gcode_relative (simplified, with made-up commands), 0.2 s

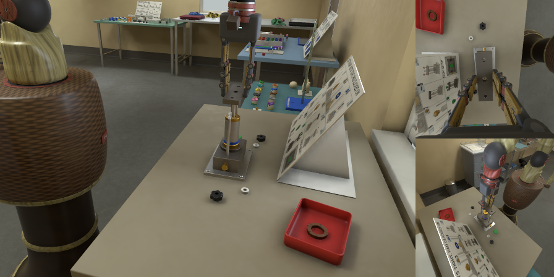R 595 -138 1023, 0 0 -100, -96 28 0, 39. Base. Camera 495 -913 1263, 4 89 -44, 100 -3 3

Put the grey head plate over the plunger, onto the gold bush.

G91 G1 X-2.0 Y-0.2 Z-4.5 A0.0 B0.0 C0.0 S28.4
